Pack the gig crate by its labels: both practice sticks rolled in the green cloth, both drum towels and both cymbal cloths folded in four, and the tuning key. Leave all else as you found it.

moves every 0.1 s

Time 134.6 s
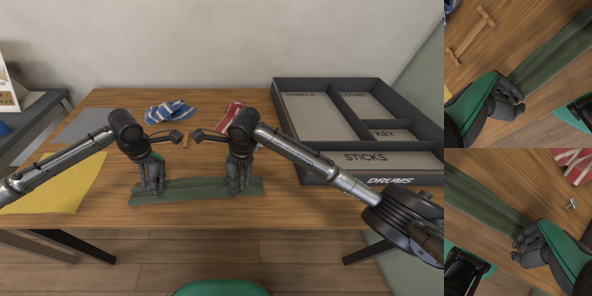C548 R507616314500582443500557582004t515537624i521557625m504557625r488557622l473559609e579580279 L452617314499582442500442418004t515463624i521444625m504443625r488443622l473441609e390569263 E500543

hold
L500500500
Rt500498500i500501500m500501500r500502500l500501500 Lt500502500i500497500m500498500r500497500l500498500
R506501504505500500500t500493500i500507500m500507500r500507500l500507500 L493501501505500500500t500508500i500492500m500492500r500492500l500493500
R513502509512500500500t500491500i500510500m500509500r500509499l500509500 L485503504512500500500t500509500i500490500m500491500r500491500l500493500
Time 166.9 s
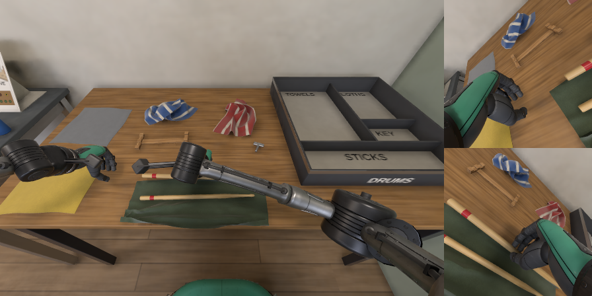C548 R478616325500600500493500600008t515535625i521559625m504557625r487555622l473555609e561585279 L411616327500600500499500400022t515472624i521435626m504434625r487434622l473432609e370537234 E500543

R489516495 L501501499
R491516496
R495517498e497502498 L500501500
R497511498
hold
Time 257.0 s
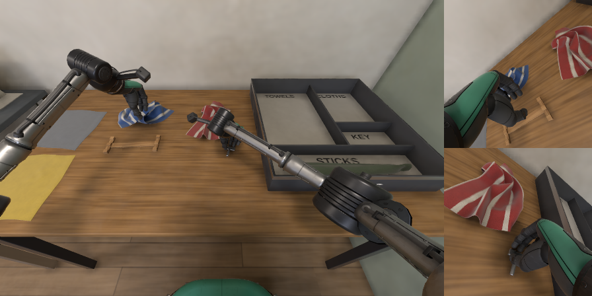C548 R504628369500600500536500593008t515534624i521557625m504556625r487553622l472554609e557577286 L432592372499600500500500400028t515475624i521432625m504431625r487432622l473429609e397567274 E500543

R500490499t501513497i499497498m500496499
R500490500t501508498e504495503
R500490500t499499502i500498501m500497501r500498500l500498500
R500490500t499498502m500497501
R499490499t499500502i501498501
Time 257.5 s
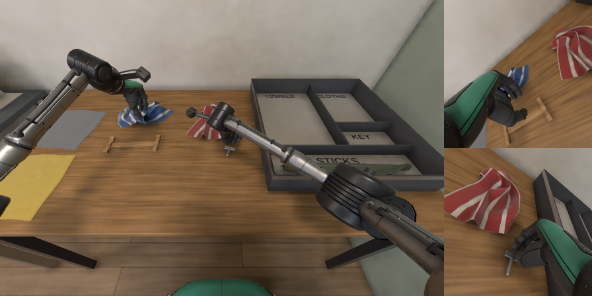C548 R504623369500600500536500593000t515540624i521555625m504551625r487551622l473553609e559576287 L432592372499600500500500400028t515475624i521432625m504431625r487432622l473429609e397567274 E500543

R499492499t500502500i501496500m500499500
R500496500t501504499i500497499m500498500
Rt501509497i499495498m500497499
Rt501510497i499495498
Rt501509497
R500500499500499500500
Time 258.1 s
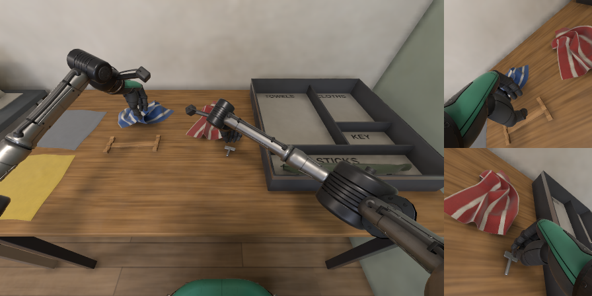C548 R504621369500600500536500593000t515544624i521553625m504550625r487551622l473553609e559575287 L432592372499600500500500400028t515475624i521432625m504431625r487432622l473429609e397567274 E500543

R500503498501497500500t501502499i500499499m500503500r500505500l499504500
R500507498502496499500t500490500i500509500m500511500r500511500l499509500
R500509498502495499500t500483500i500517501m500515500r500513500l499515500
R500508498502495499500t500484501i500513500m501513500r500508499l500511500
R500507499502496500500m501509501r500508500l501508500
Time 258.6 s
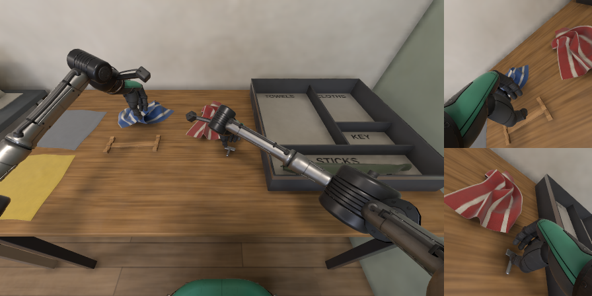C548 R504624368501600502530497595021t515529624i521567626m504564625r487563621l472567609e561577286 L432592372499600500500500400028t515475624i521432625m504431625r487432622l473429609e397567274 E500543

R500507499m500504500l501504500
R500507500500499500500
R500507500t500499500
R500507500
R500506499
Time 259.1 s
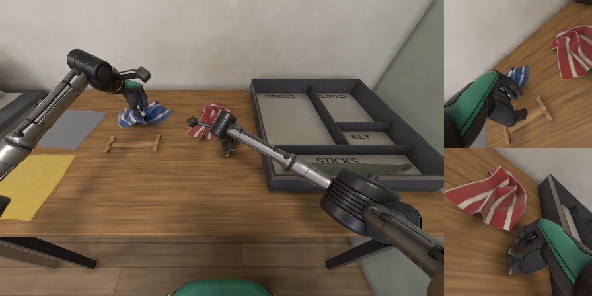C548 R504628368501600503528497596027t515526625i521568625m504568625r487568622l473570609e561578285 L432592372499600500500500400028t515475624i521432625m504431625r487432622l473429609e397567274 E500543

R500506500
R499505500
R499506500
R500505499
hold
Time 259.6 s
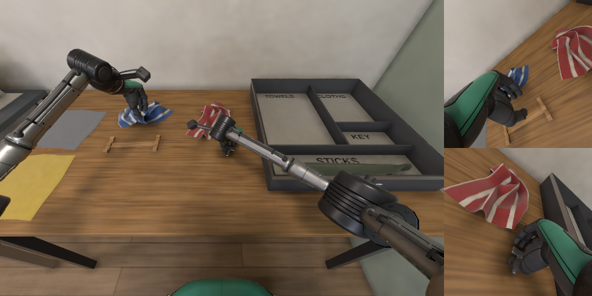C548 R504630368501600503528497596027t515526624i521568625m504568625r487568622l473570609e560578285 L432591372499600500500500400028t515475624i521432625m504431625r487432622l473429609e397567274 E500543

hold
hold
R501503500t500502500i500498500m500498500r500497500l500497500
Rt500505500i500496500m500495500r500495500l500495500
Ri500496500r500495500l500495500
Rt500505500i500496500m500495500r500495500l500495500
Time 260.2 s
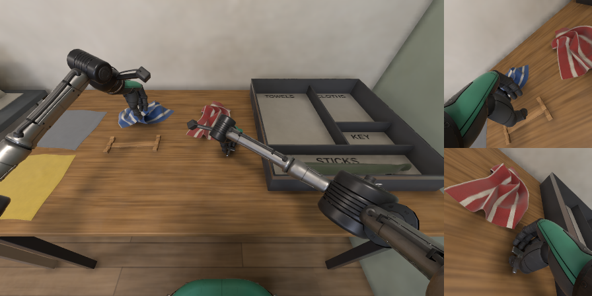C548 R504630368501600503528497596021t515527625i521564625m504563625r487563622l472565609e560579285 L432591372499600500500500400028t515475624i521432625m504431625r487432622l473429609e397567274 E500543

Rt500506500i500496500m500495500r500495500l500494500
Rt501506499i500496500m500495500r500495500l500494500
Rt501507499i500496500m500495500r500494500l500494500
Rt501507499i500496500m500495500r500494500l500494500
Rt500502500i500495500m501500500r500494500l500494500
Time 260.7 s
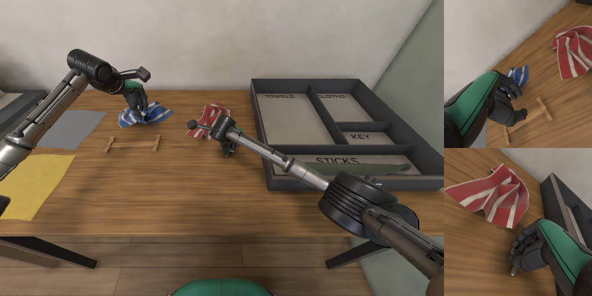C548 R504630368501600503528497596013t515530625i521559626m504557626r487555622l472556610e560579285 L432591372499600500500500400028t515475624i521432625m504431625r487432622l473429609e397567274 E500543

Rt501505498i500499499m500499499r500497500l500498500
Rt501510497i500497498m500498498
Rt501516496i500495498m500496499r500500499
Rt501515496i500494498m500497499
Ri499493498r500498499
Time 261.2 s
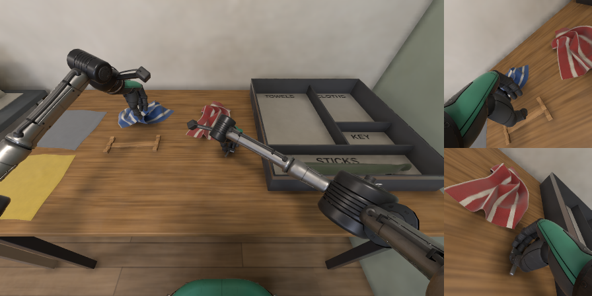C548 R504631368501600503528497596011t515532624i521559625m504557625r487554622l472555610e560579285 L432591372499600500500500400028t515475624i521432625m504431625r487432622l473429609e397567274 E500543

Rm500496498
hold
Rt500514496
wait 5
R501500500
R501497500
R501493500
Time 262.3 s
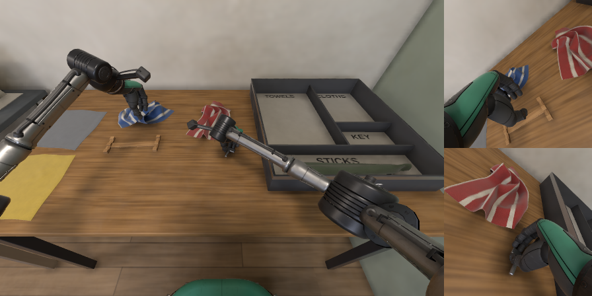C548 R504630368501600503528497596011t515532624i520559625m504557625r487553621l472555610e560579285 L432592372499600500500500400028t515475624i521432625m504431625r487432622l473429609e397567274 E500543

R500490500
R500490500
R499491500t499513496i500492497m501495498r501500500
R500491501
R500491501
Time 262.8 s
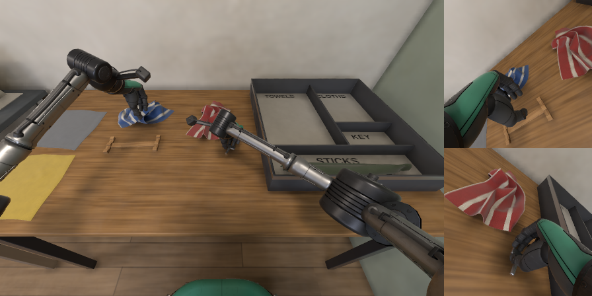C548 R504626368501600503528497596011t515532624i521559625m504558625r488553621l472555610e561578286 L432591372499600500500500400028t515475624i521432625m504431625r487432622l473429609e397567274 E500543

R500491500
R500491500
hold
hold
R500500499
hold
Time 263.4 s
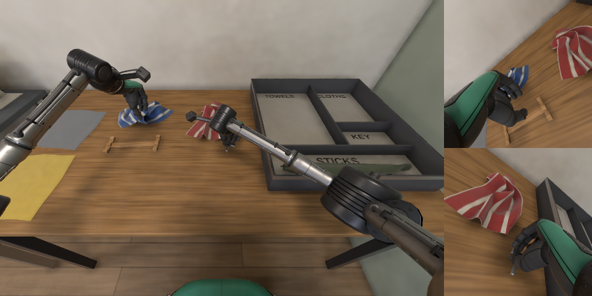C548 R504623368501600503528497596011t514532624i521559625m504558625r488553621l472555610e561577286 L432591372499600500500500400028t515475624i521432625m504431625r487432622l473429609e397567274 E500543

hold
R502490500e504495503
R503481501e506492504
R506476502
R508478501
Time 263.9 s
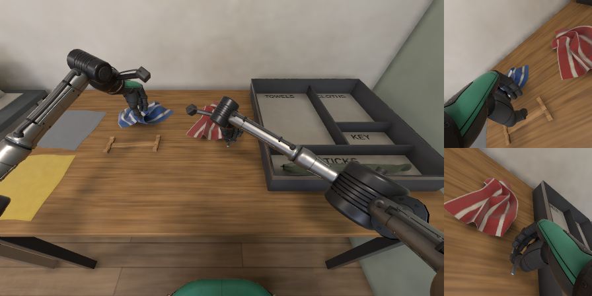C548 R505617369501600503528497596011t514532624i521559625m504558625r488553621l472555610e563575287 L432592372499600500500500400028t515475624i521432625m504431625r487432622l473429609e397567274 E500543

R511480501500500500500
R511481501
R513484501
R514486501
R516490501
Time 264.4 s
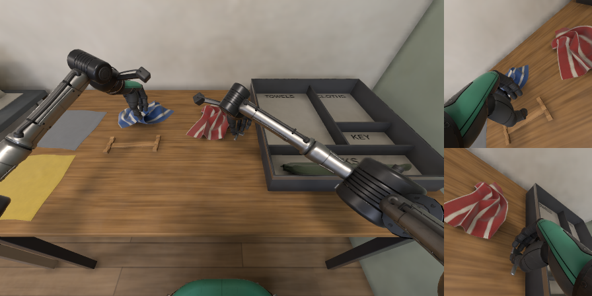C548 R512608369501600503528496596011t514532624i521559625m504558625r488553621l472555610e568573288 L432592372499600500500500400028t515475624i521432625m504431625r487432622l473429609e397567274 E500543

R518492501t501513496r499500500
R521493500
R525493500
R529494500e523496495
R531495500
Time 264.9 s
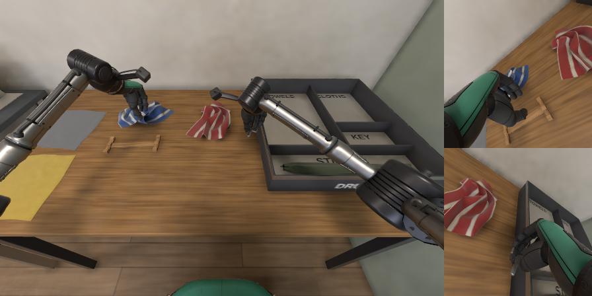C548 R524605369501600503528496596011t515532624i521559625m504558625r487553622l472555610e576572286 L432592372500600500500500400028t515475624i521432625m504431625r487432622l473429609e397567274 E500543

R533495501
R535495501
R536497501
R536497501
R536498501
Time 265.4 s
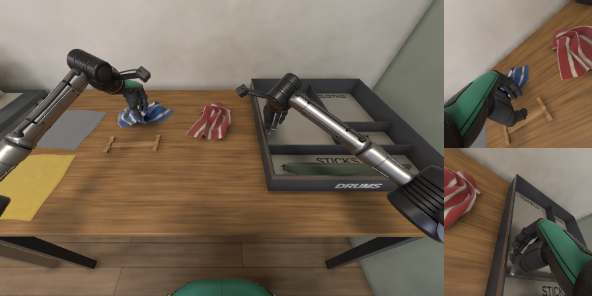C548 R541603370501600503528497596011t515532624i521559625m504558625r487553622l472555610e588571281 L432591372499600500500500400028t515475624i521432625m504431625r487432622l473429609e397567274 E500543

R537498501
R537500501
R539501502e521493488
R541501502e521491487
R543501503m500494497r501498499
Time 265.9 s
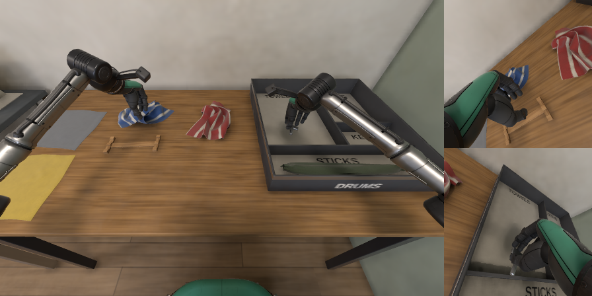C548 R559603371501600503528497596011t515532624i521559625m504558625r487553622l472555610e598568274 L432592372500600500500500400028t515475624i521432625m504431625r487432622l473429609e397567274 E500543

R544501503
R544502502
R546502502
R547503503r499500500
R548503503
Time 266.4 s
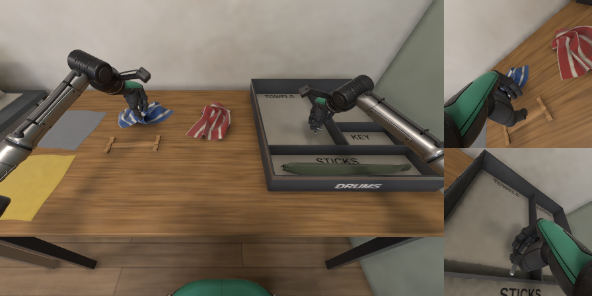C548 R583605372501600503528497596011t515532624i521559625m504557625r487552621l472555610e606565268 L432592372499600500500500400028t515475624i521432625m504431625r487432622l473429609e397567274 E500543

R548502503
R547503502
R545504501
R543504500e509492494
R541504501
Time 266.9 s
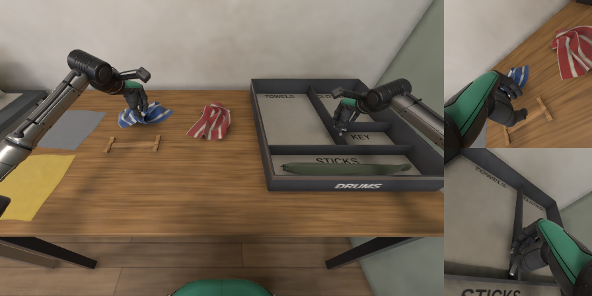C548 R606607373501600503528497596011t515532624i521559625m504557625r487552621l472555610e611562264 L432592372499600500500500400028t515475624i521432625m504431625r487432622l473429609e397567274 E500543

R539504502
R536504502
R534505501
R531506501
R528506502
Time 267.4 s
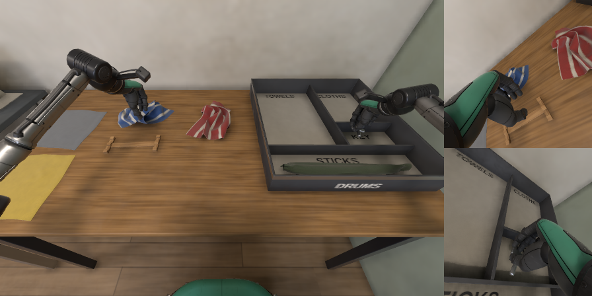C548 R624609374501600503528497596011t515532624i521559625m504557625r487552621l472555610e612560264 L432591372499600500500500400028t515475624i521432625m504431625r487432622l473429609e397567274 E500543

R525507502
R523508501t499513497r501499500
R522510501
R520511500
R517512500
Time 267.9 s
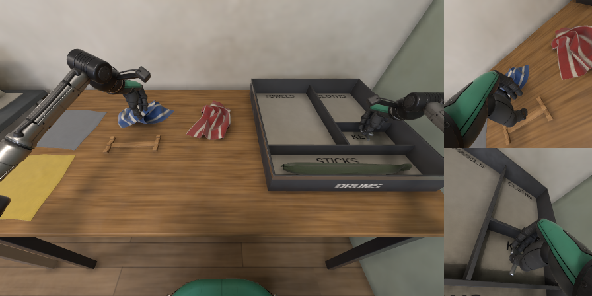C548 R635614374501600503528497596011t514532625i521559625m504557625r488552622l472555610e609560267 L432591372499600500500500400028t515475624i521432625m504431625r487432622l473429609e397567274 E500543

R510508500
R503503500
hold
hold
hold
R500507501
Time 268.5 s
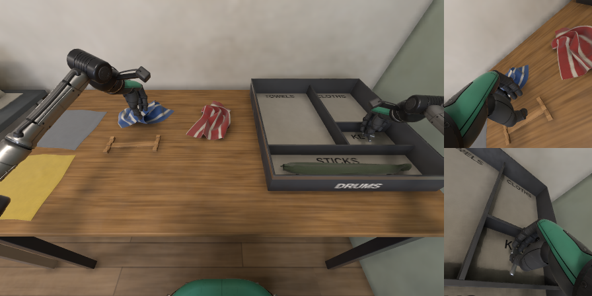C548 R636616374501600503528497596011t514532625i521559625m504557625r488552622l472555610e608561268 L432591372499600500500500400028t515475624i521432625m504431625r487432622l473429609e397567274 E500543

R500514502
R499518502t501513496i500493498
R500516502
R500514501
R500511501
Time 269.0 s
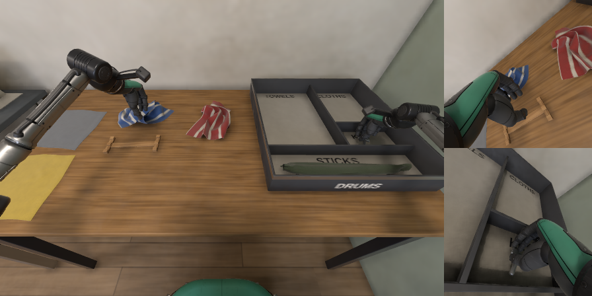C548 R636623375501600503528497596011t515532625i521559625m504557625r488552621l472555610e605563271 L432591372499600500500500400028t515475624i521432625m504431625r487432622l473429609e397567274 E500543

R500509500
R500508499
R499508499
R499508500
R500506500
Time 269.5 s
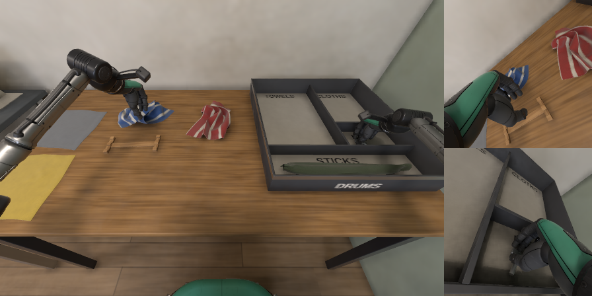C548 R636628375501600503528497596011t515532625i521559625m504557625r488552621l472555610e603564272 L432591372499600500500500400028t515475624i521432625m504431625r487432622l473429609e397567274 E500543

R501504500
R501504499
hold
hold
Rt500507498i500496499m500498499
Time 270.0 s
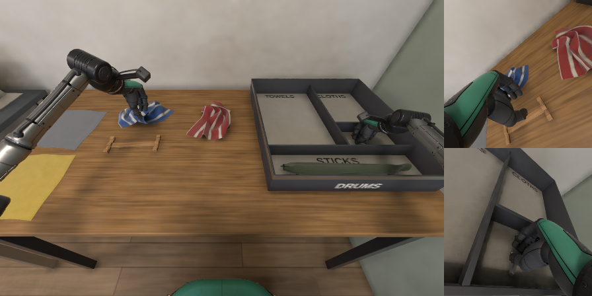C548 R637628376501600504528496596011t515532625i521559625m504557625r488551621l472555610e603564273 L432592372500600500500500400028t515475624i521432625m504431625r487432622l473429609e398567274 E500543

Rt500499500i500499500m500499500
Ri500501500m500501500r500501500l500501500
Rt500498500i500502500m500502500r500502500l500502500
Rt500498500i500502500m500503500r500503500l500503500
Rt500496500i500503500m500503500r500504500l500504500
Rt499494500i500505500m500506500r500509500l500508500
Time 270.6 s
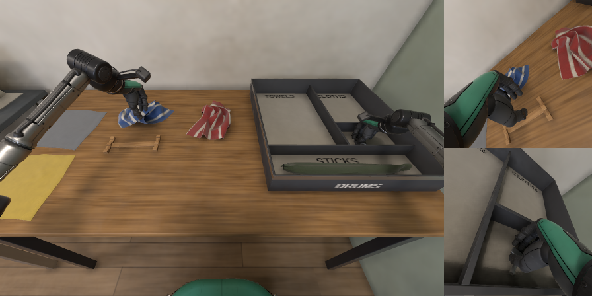C548 R637628375501600504528496596015t516531624i522563626m504560625r488554620l472558610e603564273 L432591372499600500500500400028t515475624i521432625m504431625r487432622l473429609e398567274 E500543

Rt499493500r500511501l500507500
Ri499502499r500510501l501507500
Rt499494501i499500500l501505500
hold
Rt499495501
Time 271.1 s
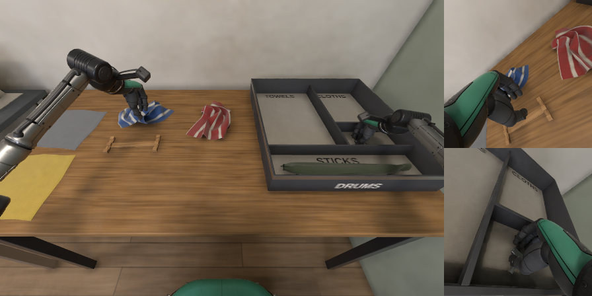C548 R637629375501600504528496596023t516528624i521566626m504565625r488566621l473568610e603564273 L432591372499600500500500400028t515475624i521432625m504431625r487432622l473429609e397567274 E500543

hold
Rt498495501
hold
R500501499
R500496499
R500490498t499496501
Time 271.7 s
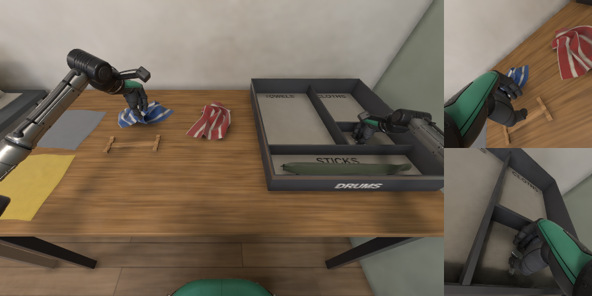C548 R636628375501600503528497596027t514524625i521566626m504565625r488567621l473568610e603564272 L432592372499600500500500400028t515475624i521432625m504431625r487432622l473429609e397567274 E500543

R501484499t500500501
R500482499t501503500
R500481500t501504499
R500481499
R498481499
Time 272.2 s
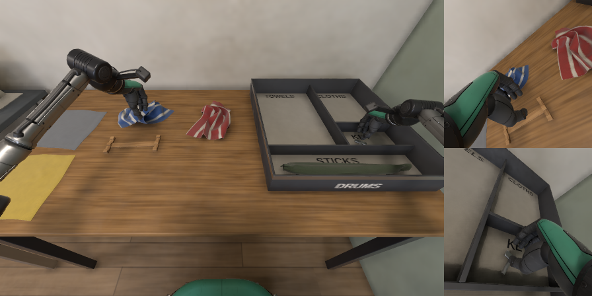C548 R636619375501600503528496596023t515527624i521566626m504565625r488567621l473568610e607562270 L432591372499600500500500400028t515475624i521432625m504431625r487432622l473429609e397567274 E500543

R496481499500499500500
R491480499499498500500e508492495
R487479498499498501500e508491495
R483479498499498501500
R481479499499497501500
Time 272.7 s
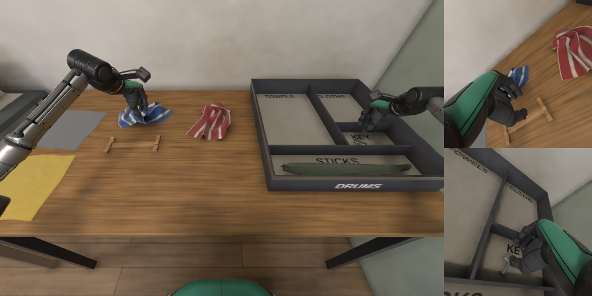C548 R631609374501600502525498597023t515527624i521566626m504565625r488567621l473568610e610559267 L432592372499600500500500400028t515475624i521432625m504431625r487432622l473429609e397567274 E500543

R479480499498496500500
R479480499498496500500
R486488499
R494495500499499501500
hold
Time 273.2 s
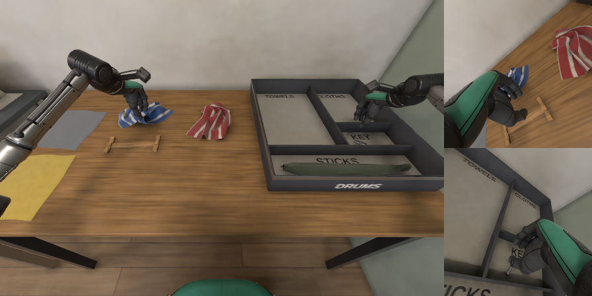C548 R624603374500600500521500598023t515527624i521566626m504565625r488567621l473568610e611558266 L432592372499600500500500400028t515475624i521432625m504431625r487432622l473429609e397567274 E500543

hold
hold
R485497500500499500500
R470495501500497500500
R461494502500496500500
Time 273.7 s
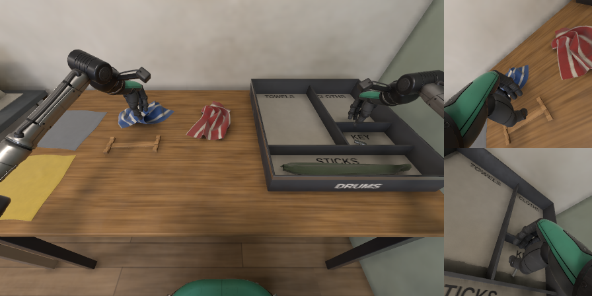C548 R616602374500600500518500598023t515527624i521566626m504565625r488567621l473568610e611558266 L432592372499600500500500400028t515475624i521432625m504431625r487432622l473429609e397567274 E500543

R462495503500496500500
R462495503500496500500
R462496503500496500500
R463495503500497500500
R464495503500497500500
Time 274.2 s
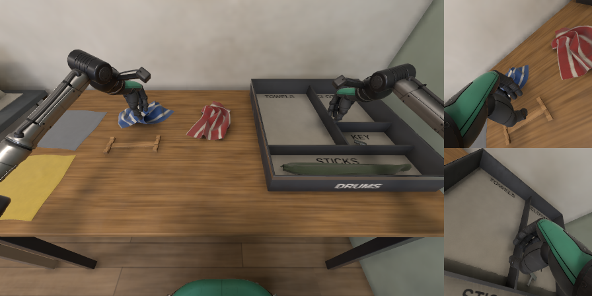C548 R598599376500600500512500599023t515527624i521566626m504565625r488567621l473568610e609560268 L432592372499600500500500400028t515475624i521432625m504431625r487432622l473429609e397567274 E500543

R464496502500497500500
R463498502500497500500
R464498502500497500500e493501509
R464499502500497501500
R465500502500497500500
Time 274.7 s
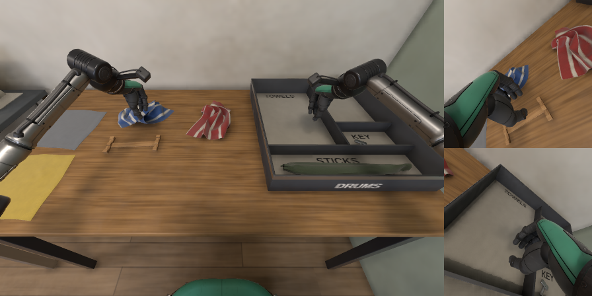C548 R579598377500600500507500600023t515527624i521566626m504565625r488567621l473568610e605561272 L432592372499600500500500400028t515475624i521432625m504431625r487432622l473429609e397567274 E500543

R464501502500497500500
R465500501500497500500
R465501501500497500500
R465501502
R465501502500498500500
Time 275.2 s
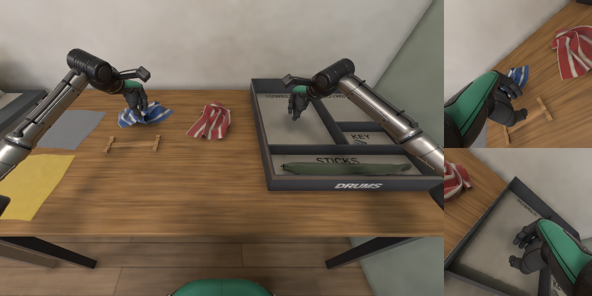C548 R562599378500600500503500600023t515527624i521566626m504565625r488567621l473568610e599563277 L432591372499600500500500400028t515475624i521432625m504431625r487432622l473429609e397567274 E500543

R466500502500498500500
R469499502500498500500
R479499502
R492499501500499500500
R500500500
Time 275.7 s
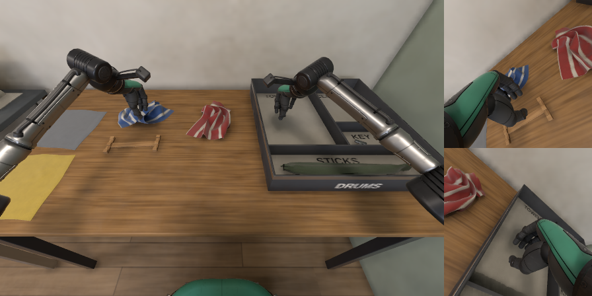C548 R551599379501600500500500600023t515527624i521566626m504565625r488567621l473568610e593564281 L432591372499600500500500400028t515475624i521432625m504431625r487432622l473429609e397567274 E500543

hold
hold
L511507506500497499500t500496500i500504500m500505500r500504500l500504500
L522514512500494499500
L529518515500493500500t500498500i500499500m500500499
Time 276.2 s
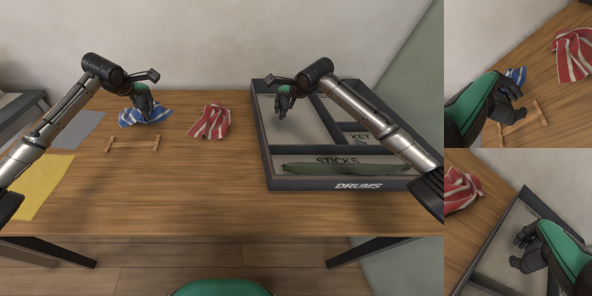C548 R552599379501600500500500600023t515527624i521566626m504565625r488567621l473568610e593564281 L437595375501600500505500400021t515471624i521435625m504436625r487435622l473433609e401568276 E500543

L528517515500493501500t501492498i500502499m500501499
L527519513500493501500t500499500i500501500m500501500
L525519512501493500500t500495499i500502500
L524518511501494500500t501489497i500506499m500503500
L523517511501494500500t502482494i500509498m500505499
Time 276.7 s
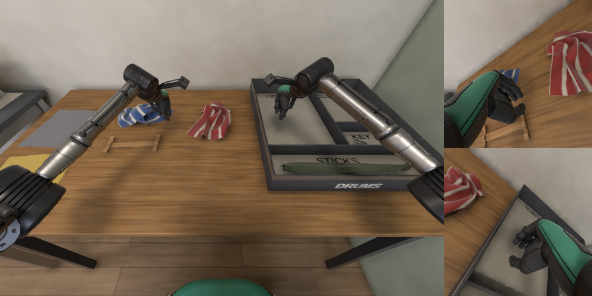C548 R552599379501600500500500600023t515527624i521566626m504565625r488567621l473568610e593564281 L449603381500600500515500401012t516464623i521438625m504437625r487435622l473433609e413571283 E500543

L521518511500494500500t499506502i500499501m500499501
L519518511500494500500
L518518510501495500500m500497501
L517517508501496500500
L515517507500496500500
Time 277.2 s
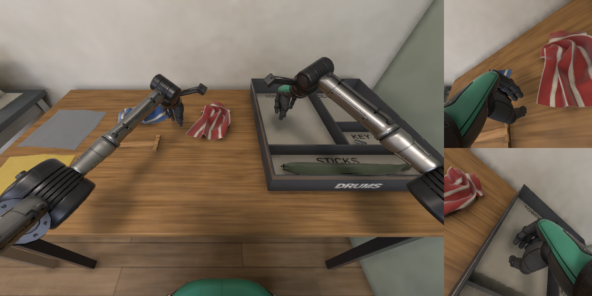C548 R552599379501600500500500600023t515527624i521566626m504565625r488567621l473568610e593564281 L459614387500600500525500403018t515470625i521437625m504436626r487435622l473433609e424572287 E500543

L514517507500496500500
L513517507501496500500
L512517506501496500500
L510516506
L509515505500498500500
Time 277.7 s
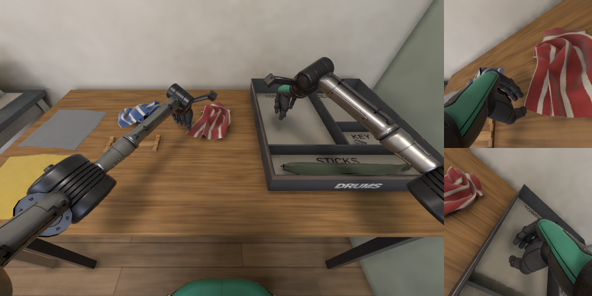C548 R551599379501600500500500600023t515527624i521566626m504565625r488567621l473568610e593564281 L465622390500600500531500405019t515470625i521437625m504436626r487435622l473433609e434572289 E500543

L505509503500498500500
hold
L500500500
L500500499
hold
L499502499
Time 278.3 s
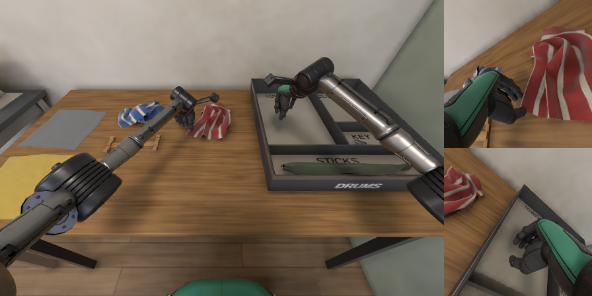C548 R552599379501600500500500600023t515527624i521566626m504565625r488567621l473568610e593564281 L466624390500600500532500405018t515470625i521437625m504436626r487435622l473433609e436572290 E500543

L499505500501500501500
L499508499
L500509499
L499508499501500500500
L499507500
